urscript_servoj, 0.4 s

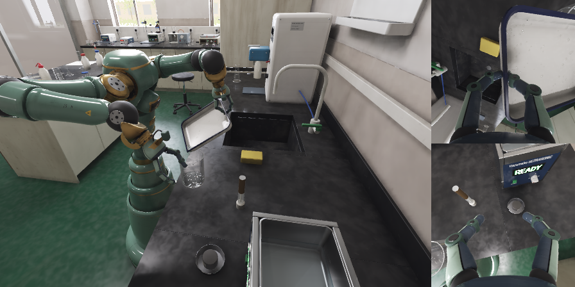R joints 48 115 -49 121 81 -39 123, 352 -425 1060, 68 -12 -72, -18 -98 0, 47, tips 0 -29 96, 0 29 97. L joints 106 -10 -83 64 -97 103 -93, 425 -117 1077, 22 13 -97, -94 -23 -25, 0, tips 0 4 96, 0 -4 96. Torso joints 379. Camera 504 -771 1378, -15 82 -55, 99 17 -1
servoj([0.8449, 2.0126, -0.8580, 2.1062, 1.4211, -0.6884, 2.1549]) # right
rq_move(110) # right
set_thumb([0.000, -0.029, 0.096]) # right
set_index([0.000, 0.029, 0.097]) # right
servoj([1.8502, -0.1716, -1.4489, 1.1209, -1.6847, 1.7935, -1.6234]) # left
rq_move(255) # left
set_thumb([0.000, 0.004, 0.096]) # left
set_index([0.000, -0.004, 0.096]) # left
set_torso([0.379])

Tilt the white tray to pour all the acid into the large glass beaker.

rq_move(109) # right
set_thumb([0.000, -0.030, 0.096]) # right
servoj([1.8501, -0.1719, -1.4468, 1.1169, -1.6816, 1.7952, -1.6263]) # left
set_thumb([0.000, -0.023, 0.069]) # left
set_index([0.000, 0.030, 0.062]) # left
